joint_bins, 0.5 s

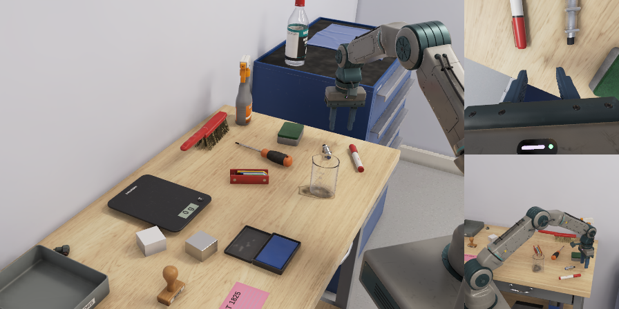R joints -4 52 -6 68 6 60 10, 704 13 62, 0 1 -100, 21 98 1, 44. Torso joints 555. Camera -600 745 821, 82 -25 -51, -27 -96 2

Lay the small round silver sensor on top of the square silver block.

119 116 127 150 127 117 134 102 128
